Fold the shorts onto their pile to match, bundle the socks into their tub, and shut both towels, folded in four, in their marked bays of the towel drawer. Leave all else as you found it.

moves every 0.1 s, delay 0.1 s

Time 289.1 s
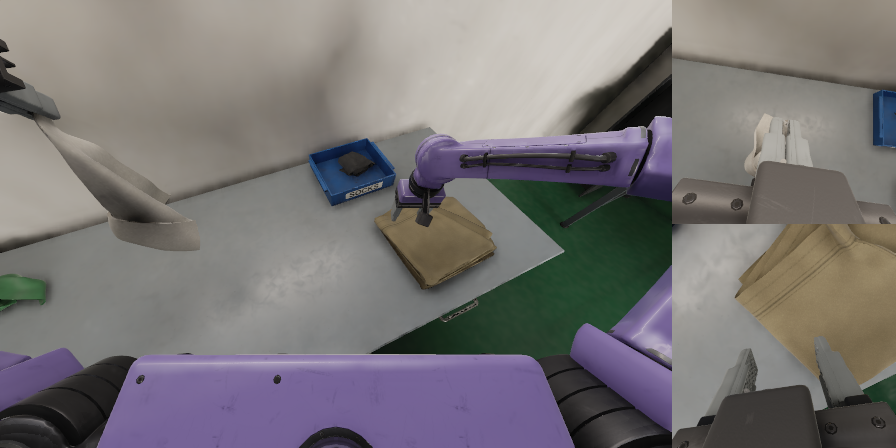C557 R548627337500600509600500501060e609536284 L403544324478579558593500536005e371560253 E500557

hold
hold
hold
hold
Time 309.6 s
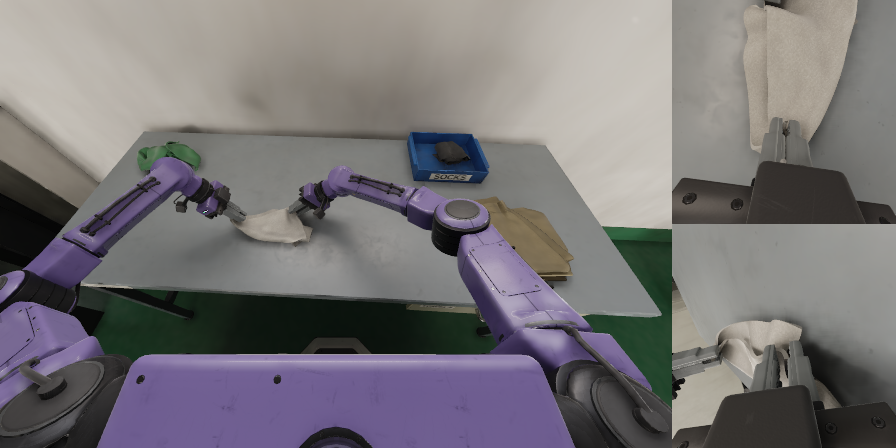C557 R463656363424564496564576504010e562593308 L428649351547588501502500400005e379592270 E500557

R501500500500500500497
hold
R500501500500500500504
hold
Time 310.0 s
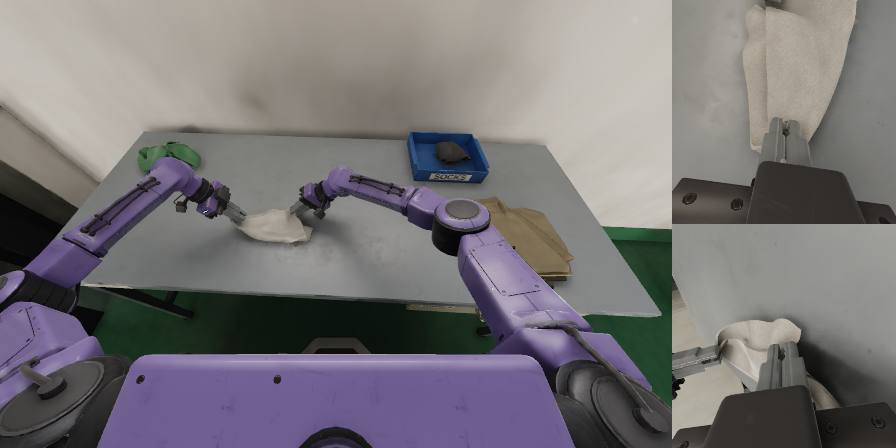C557 R463656363424564496564576504007e562593308 L428649351547588501502500400005e379592270 E500557

R501501500500500500497
R501501500
R501501500500500500504
hold
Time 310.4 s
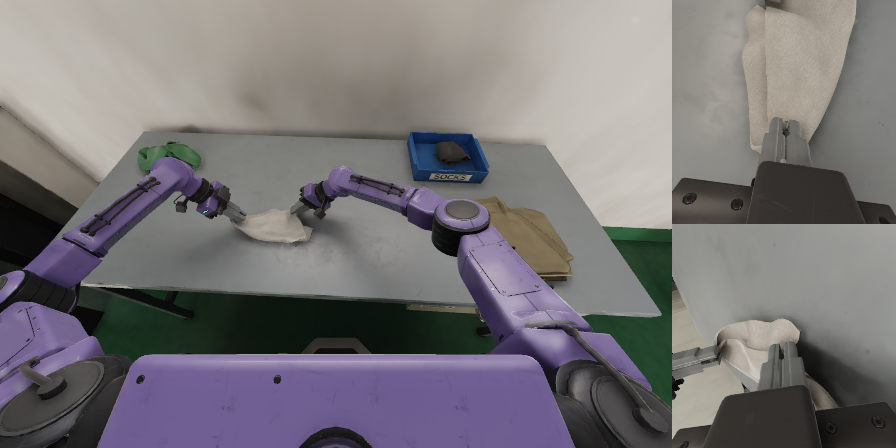C557 R463657363424564496564576504005e562593308 L428649351547588501502500400005e379592270 E500557

R500500499500500500497
hold
hold
R501500500
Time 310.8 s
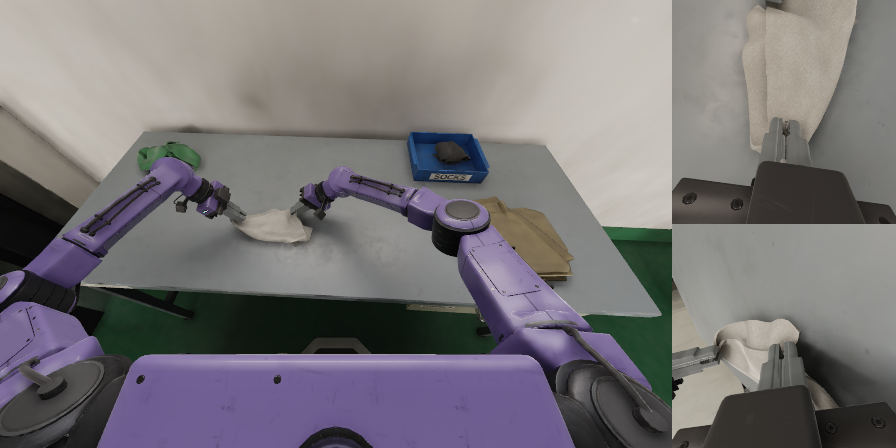C557 R463657363424564496564576504003e562593308 L428649351547588501502500400005e379592270 E500557

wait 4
R504489498505495499500 L501491501500500499500
R507477496511490499500 L502482502
R509467495516486498500 L503474503500500498500
R510464494518484498500e523481503 L504471502500501498500
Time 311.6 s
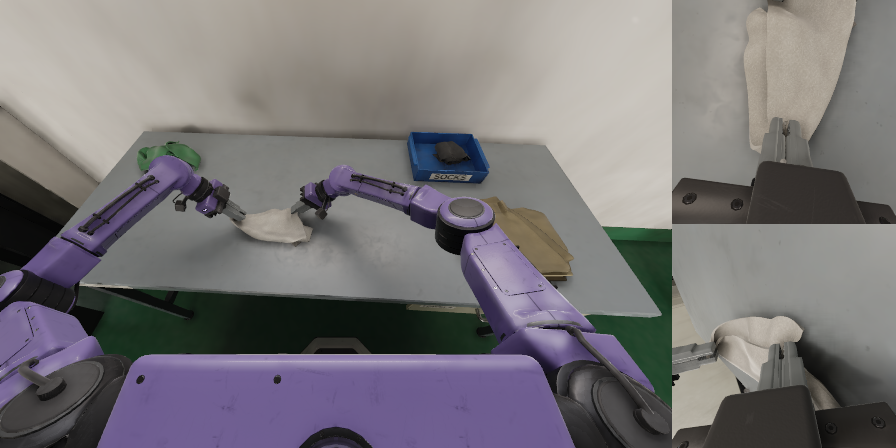C557 R465653362424565496564575514003e566589309 L428645352548588501502500400005e379591270 E500557

R511463494518483498500e522480502 L504471502500501497500
R511463495518483498500e521481501 L505470501500500497500
R511463495518483498500 L507470501500500497500
R512463495517483498500 L509469501
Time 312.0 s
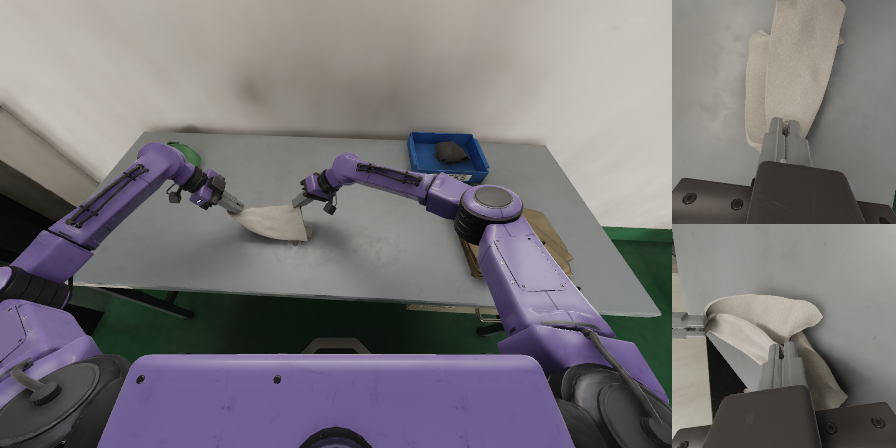C557 R468641360426568497561568540003e573582310 L429636352550586501502500400005e378588270 E500557

R512462495517484498500 L510468501500500498500e501495504
R513461495517484499500 L510467500500500497500e501496503
R514461494516485499500 L510467500500501497500
R514461493515486499500 L510466499
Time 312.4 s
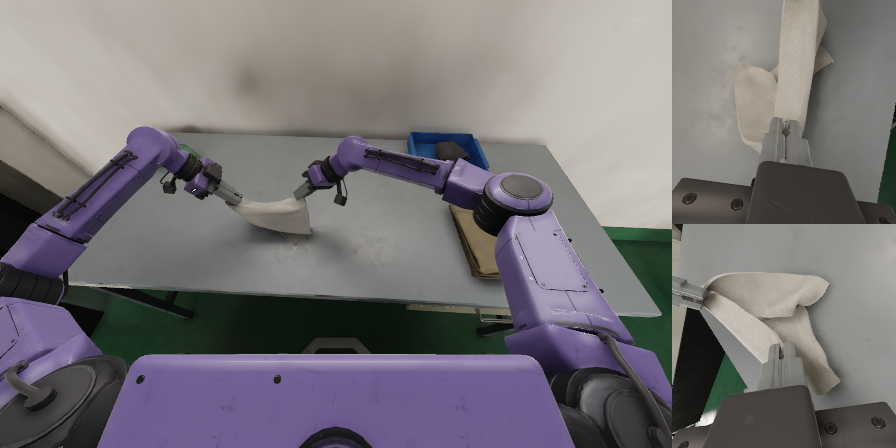C557 R472628358428570497552557563003e579576310 L432625353553585501502500400005e378586271 E500557

R515460493514486499500 L511467499500501498500
R516461494513486499500e517484495 L513466499500501498500
R516462494513486498500e515486495 L514466500500501498500
R517462494513487498500e515488495 L516465500500501497500
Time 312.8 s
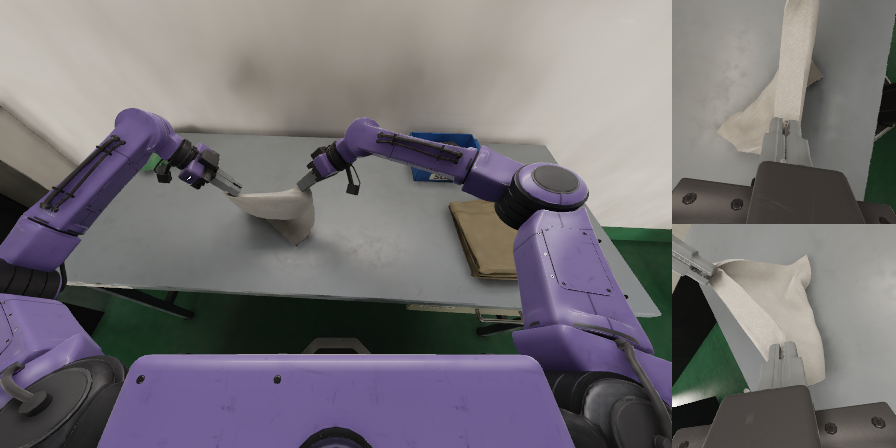C557 R477616356429571497542545579003e585570308 L436614353555584501501500400005e379584274 E500557

R518462495513487498500 L516464499
R519461495513487499500 L517462498500501498500
R520460494513486499500 L518461498500501498500e506492511
R521459495513486499500 L519461498500501498500
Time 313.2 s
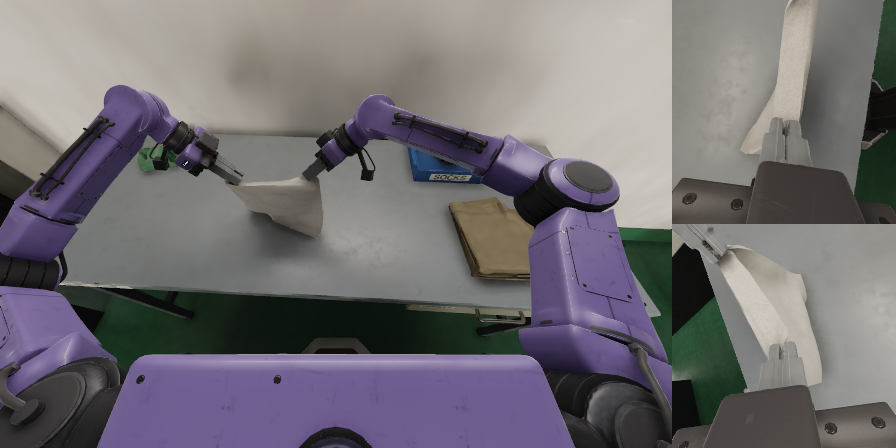C557 R483604354431572498530531590003e591566306 L442603352557582500500500400005e381580277 E500557

R521459494513486498500 L520461498500501498500
R521459494513487498500 L520460498500501498500
R522459493513487498500 L521459498500501498500
R523458494513487498500 L522457498500501498500e511486515
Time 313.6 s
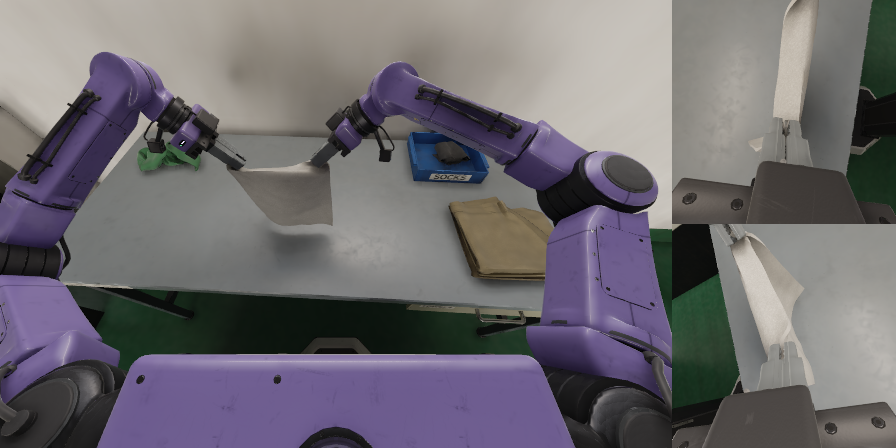C557 R490590352432573499516517597003e595560303 L448589352559581500500500400005e383576281 E500557

R524458495514486498500 L524456498500501497500e513486517
R523460495513487499500e510492493 L524457498e514486516
R517472497509490499500e507496495 L518469498
R509484498
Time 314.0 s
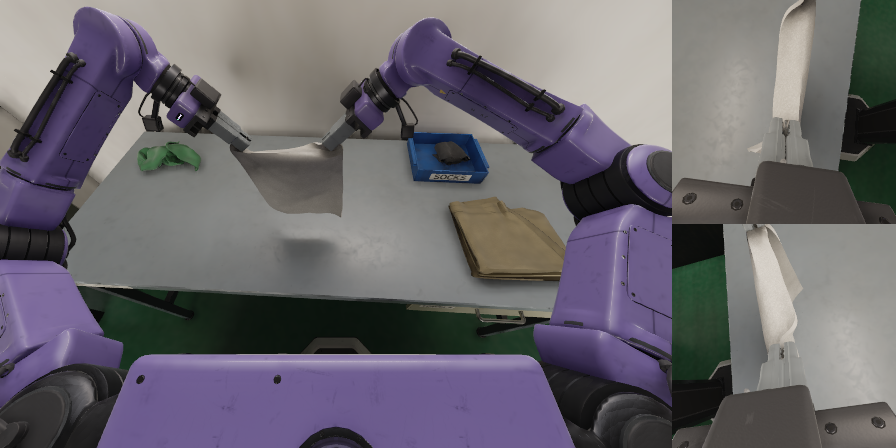C557 R498577350433574500502502600003e599557301 L456575351561579499499500400005e387572286 E500557

hold
hold
R500500500
hold
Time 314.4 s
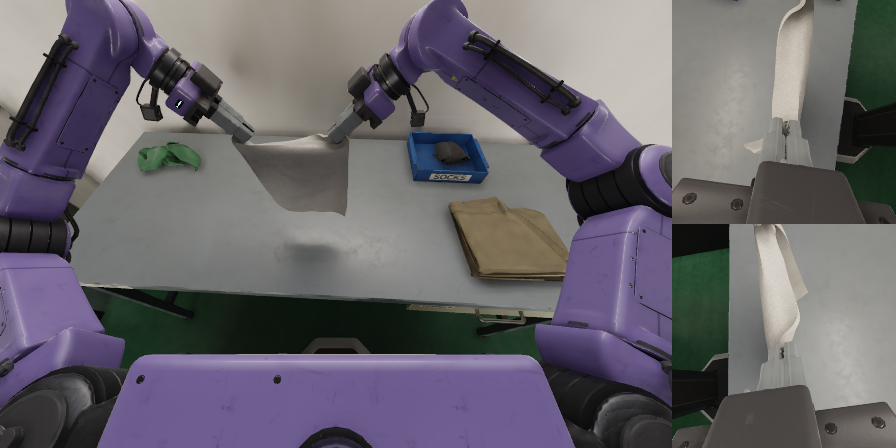C557 R500574350433575499498499600003e599557300 L458573351561579499499500400005e388571287 E500557

hold
hold
hold
hold
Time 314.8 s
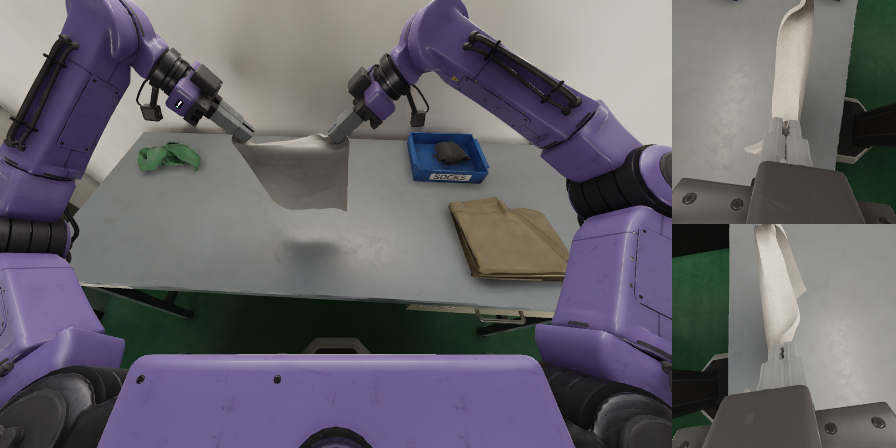C557 R500574350433574499498499600003e599557300 L458573351561579499499500400005e388571287 E500557

hold
hold
hold
hold
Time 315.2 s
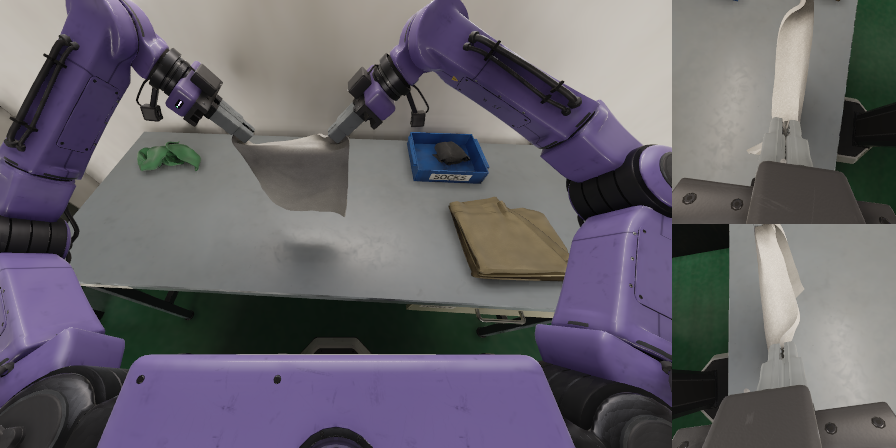C557 R500574350433575499498500600003e599557300 L458573351561579499499500400005e388571287 E500557

hold
hold
hold
hold
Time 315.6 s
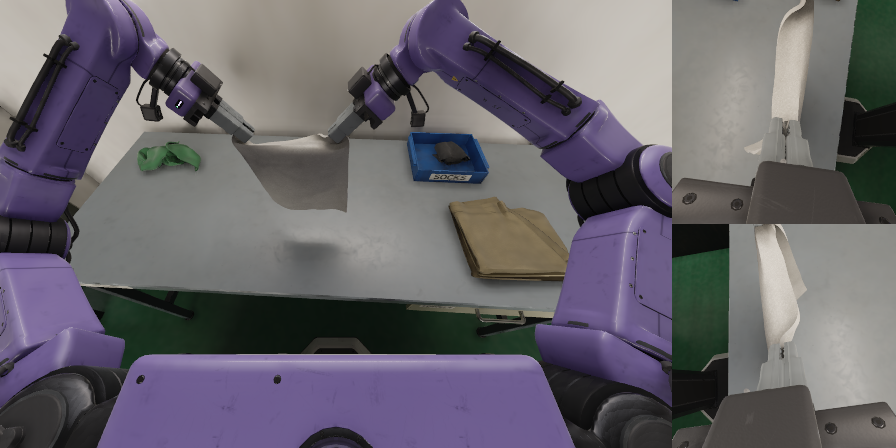C557 R500574350433575499498500600003e599557300 L458573351561579499499500400005e388571287 E500557

hold
hold
hold
hold
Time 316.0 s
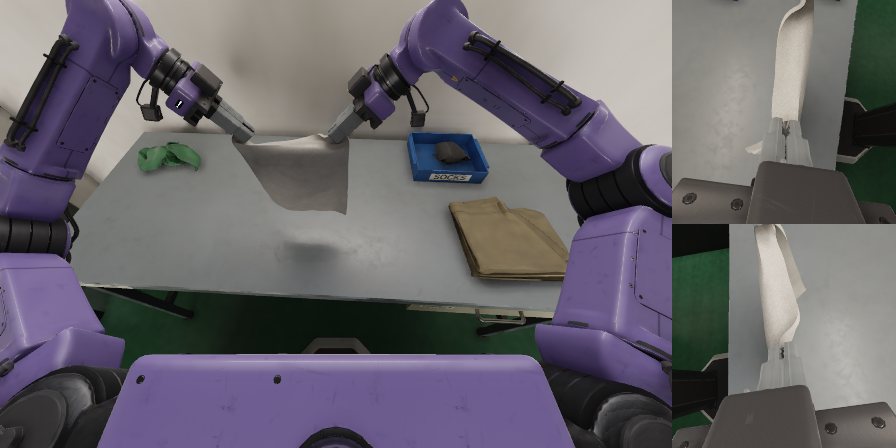C557 R500574350433575499498500600003e599557300 L458573351561579499499500400005e388571287 E500557

hold
R501499499 L498499499500493500500
R502499499501500501500 L496499498500485499500
R503499498 L494498497500479499500
